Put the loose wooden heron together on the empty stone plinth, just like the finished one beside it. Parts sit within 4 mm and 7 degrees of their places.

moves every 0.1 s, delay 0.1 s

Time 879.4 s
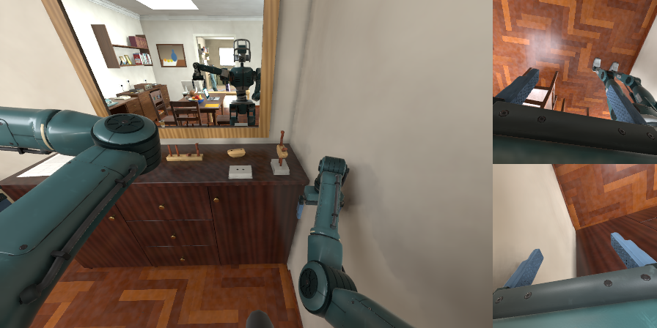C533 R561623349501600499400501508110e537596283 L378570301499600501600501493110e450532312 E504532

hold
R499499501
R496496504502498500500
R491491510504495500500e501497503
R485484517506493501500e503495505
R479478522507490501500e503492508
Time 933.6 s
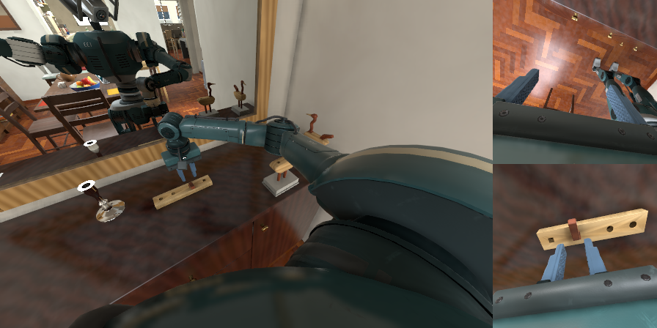C542 R445614355497600506416501445031e522561342 L360565198499600500576501565110e404527256 E459542

R498524501500500501500
R499519501
R500511501
hold
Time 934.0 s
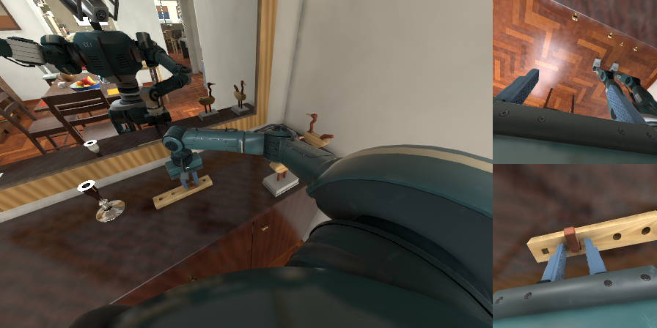C542 R445624356497600506416500446031e521566340 L360565198499600500576501565110e404527256 E459542

hold
R500500500500500500469
R500500500
hold
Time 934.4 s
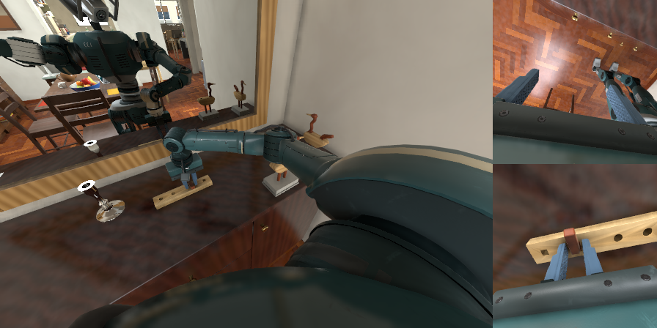C542 R445624356497600506416500446020e521567340 L360565198499600500576501565110e404527256 E459542

hold
hold
hold
R500498499
R500489498
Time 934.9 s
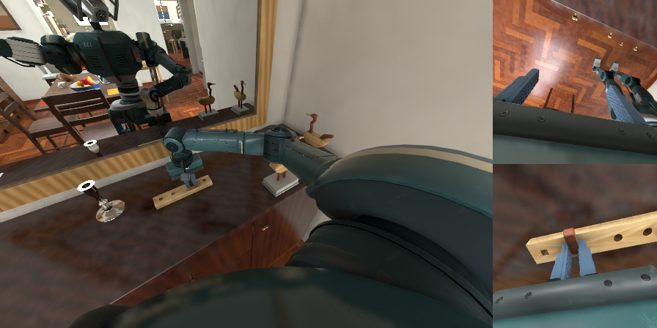C542 R444624356497600506416500446013e521567340 L360565198499600500576501565110e404527256 E459542

R501477498
R501471498500503500500
R502472499500507499500
R506471501499512499500
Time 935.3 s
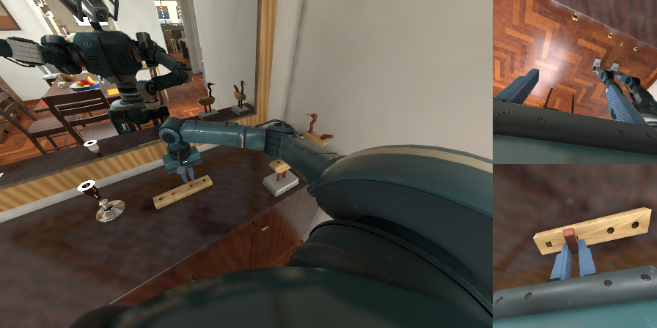C542 R445614355497600506414500449013e521564341 L360565198499600500576501565110e404527256 E459542

R512467502499516500500
R517465502499518500500
R522468501499518499500
R526472503499518499500
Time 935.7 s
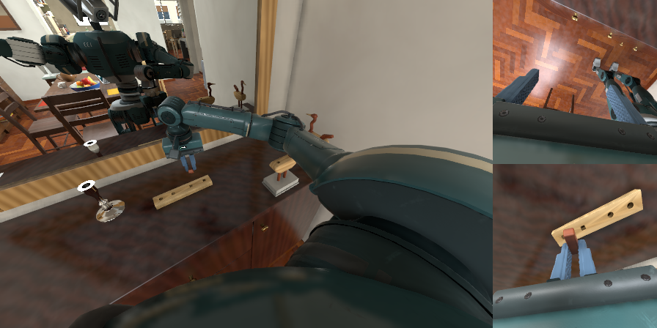C542 R451600355499600505404500471013e525559343 L360565198499600500576501565110e404527256 E459542

R530476504499518500500e525488505
R534480503499519500500e531483505
R537482501499519500500e533486503
R538485500499518499500e535487501
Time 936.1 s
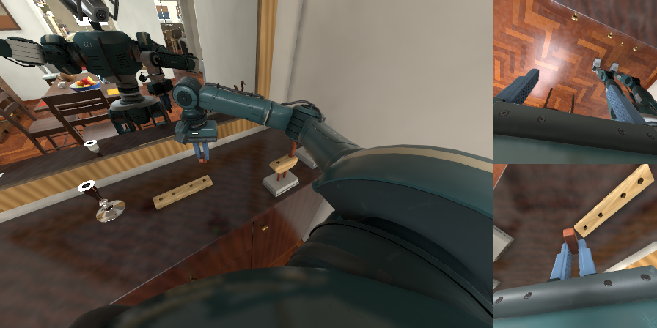C542 R465590357500600505400500500013e536553345 L360565198499600500576501565110e404527256 E459542

R539488501499518499500e536486499
R539491502498518500500e537490496
R539492503498518500500
R539494503499518500500
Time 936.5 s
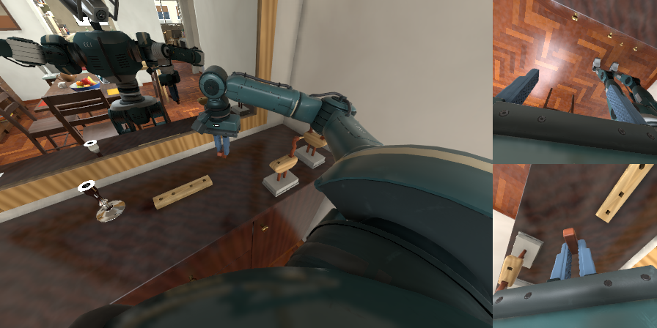C542 R482585357501600503404500527013e552548345 L360565198499600500576501565110e404527256 E459542

R539497502499518500500
R540498501499519500500
R540498502499519500500
R540499502499518500500
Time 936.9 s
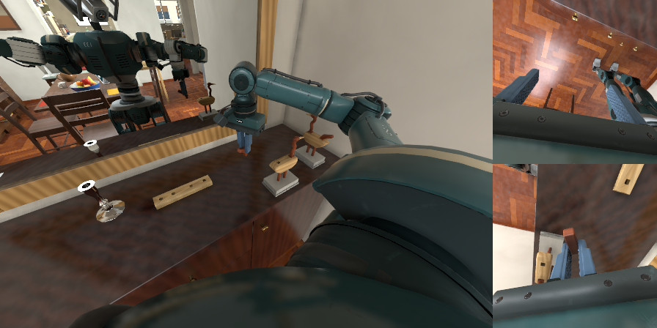C542 R500583357501600501416500554013e568547340 L360565198499600500576501565110e404527256 E459542

R539501502499518500500
R539502503499518500500
R538503502500518500500
R533506502500515500500
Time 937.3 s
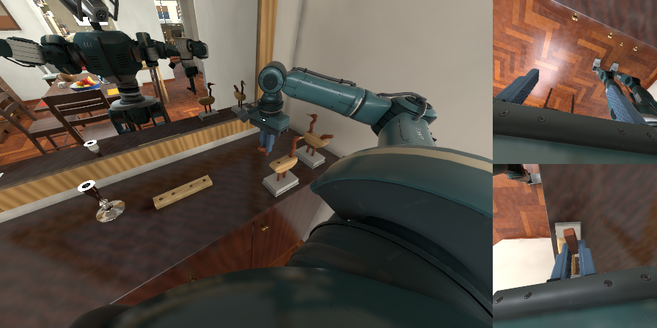C542 R517584358501600500434500575013e584544332 L360565198499600500576501565110e404527256 E459542

R524510501499511500500
R514512501499507500500
R506513501
R501510500
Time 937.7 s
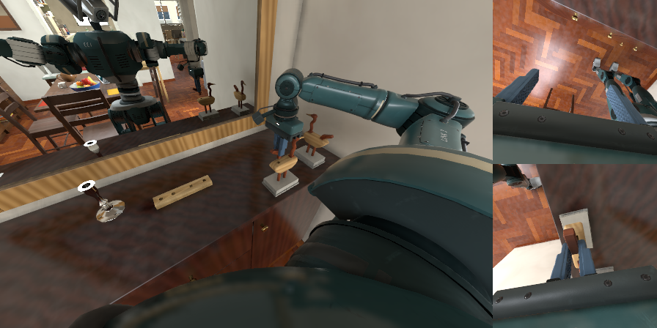C542 R527588359500600499446501584013e592541324 L360565198499600500576501565110e404527256 E459542

R500506500
R500502500501500500500
hold
hold
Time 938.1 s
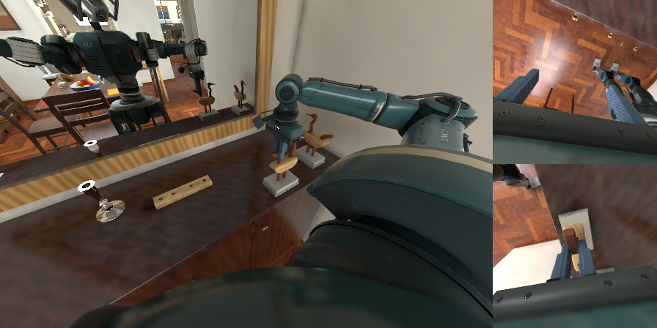C542 R527590359500600500446500584013e593541324 L360565198499600500576501565110e404527256 E459542

hold
R500501500499500500500
R500504500
R500506500499500500500
R500506501
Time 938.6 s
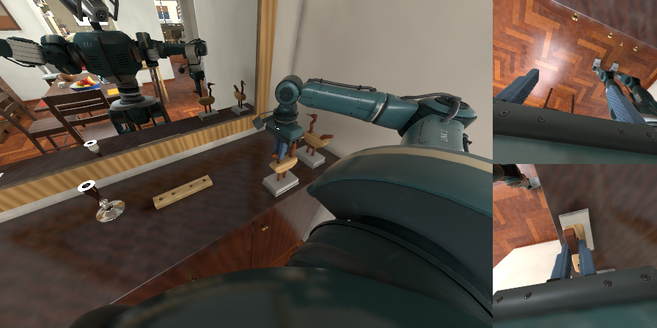C542 R527592358500600499446501584013e593541324 L360565198499600500576501565110e404527256 E459542

R500505501
R500505500
R499505500
R499505500
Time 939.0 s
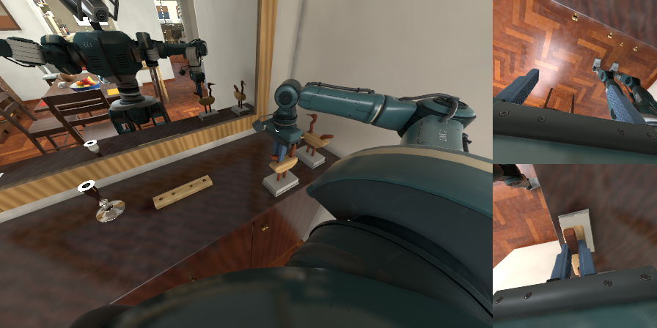C542 R527594359500600499446501584013e592542324 L360565198499600500576501565110e404527256 E459542

R500506500
R500506500
R500504500
R499502500
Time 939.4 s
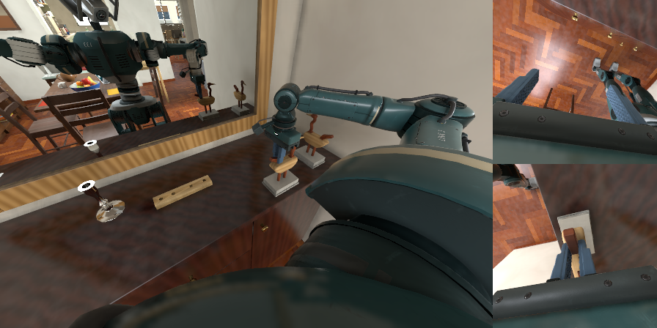C542 R527596359500600499446501584013e593542324 L360565198499600500576501565110e404527256 E459542

hold
hold
R500500500500501501523
hold
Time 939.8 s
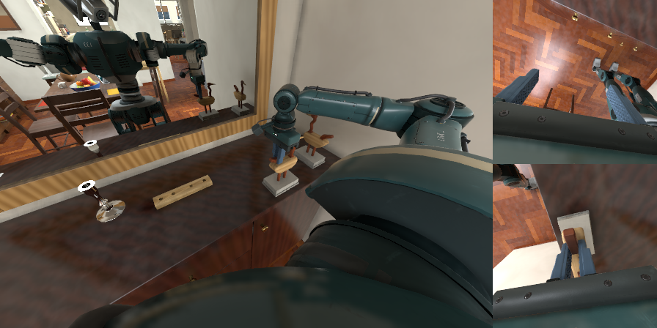C542 R526597359500600499446501584014e592542324 L360565198499600500576501565110e404527256 E459542

R501500500500500500500
hold
R500500500
R499489500
